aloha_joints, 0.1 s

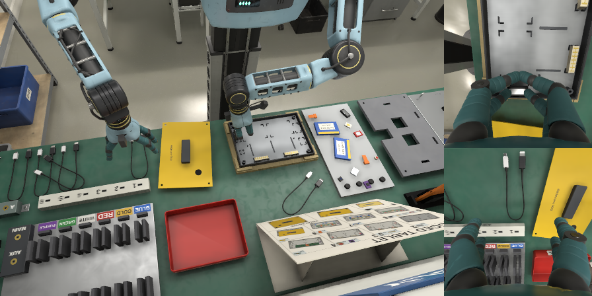R joints 74 91 -98 114 80 -68 -65, 358 -421 941, 0 0 -100, 0 100 0, 112, tips 19 -66 131, 19 66 131, -19 66 131, -19 -66 131. L joints 55 -2 -98 86 -124 94 94, 299 -58 859, -1 21 -98, 100 2 0, 0, tips 19 7 126, 19 -2 124, -19 -19 131, -19 18 131. Torso joints 801. Base. Camera 801 -273 1631, -49 14 -86, 20 98 5
[0.964, -0.035, -1.707, 1.508, -2.157, 1.649, 1.648, 0.00, 0.019, 0.007, 0.126, 0.019, -0.002, 0.124, -0.019, -0.019, 0.131, -0.019, 0.018, 0.131, 1.290, 1.596, -1.704, 1.994, 1.397, -1.193, -1.140, 1.00, 0.019, -0.066, 0.131, 0.019, 0.066, 0.131, -0.019, 0.066, 0.131, -0.019, -0.066, 0.131, 0.801, 0.000, 0.000, 0.000]

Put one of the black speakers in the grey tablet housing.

[0.963, -0.026, -1.712, 1.515, -2.163, 1.637, 1.641, 0.00, 0.019, -0.011, 0.115, 0.019, 0.022, 0.105, -0.019, 0.026, 0.099, -0.019, -0.026, 0.099, 1.290, 1.596, -1.705, 1.994, 1.397, -1.193, -1.140, 1.00, 0.019, -0.066, 0.131, 0.019, 0.066, 0.131, -0.019, 0.066, 0.131, -0.019, -0.066, 0.131, 0.801, 0.000, 0.000, 0.000]
